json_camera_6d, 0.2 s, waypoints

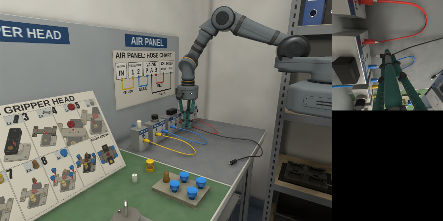R 104 72 1060, 0 97 26, 98 -6 20, 17. Base. Camera 394, 0 -97 -26
{"arm": {"position": [0.104, 0.072, 1.060], "rotation": [-0.205, -0.251, 0.946, 0.979, -0.057, 0.197], "gripper": 0.017}, "base": [0.000, 0.000, 0.000]}

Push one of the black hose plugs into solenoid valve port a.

{"arm": {"position": [0.090, 0.070, 1.067], "rotation": [-0.214, -0.251, 0.944, 0.977, -0.060, 0.205], "gripper": 0.000}, "base": [0.000, 0.000, 0.000]}
